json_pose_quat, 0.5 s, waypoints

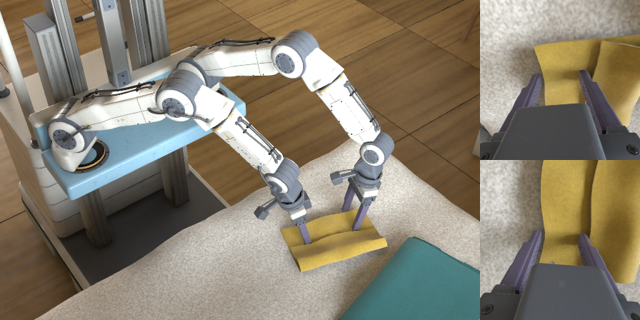R 704 191 25, 1 27 -96, 95 -30 -7, 51. L 744 322 25, -11 -13 -98, 95 -31 -7, 53. Camera 1542 -550 1322, -61 41 -68, 58 81 -4
{"right": {"position": [0.704, 0.191, 0.025], "rotation": [0.104, -0.802, -0.582, -0.085], "gripper": 0.051}, "left": {"position": [0.744, 0.322, 0.025], "rotation": [0.019, 0.803, 0.589, -0.085], "gripper": 0.053}}

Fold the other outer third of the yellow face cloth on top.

{"right": {"position": [0.714, 0.188, 0.030], "rotation": [0.239, -0.799, -0.551, 0.016], "gripper": 0.044}, "left": {"position": [0.755, 0.318, 0.031], "rotation": [-0.119, 0.777, 0.591, -0.182], "gripper": 0.046}}
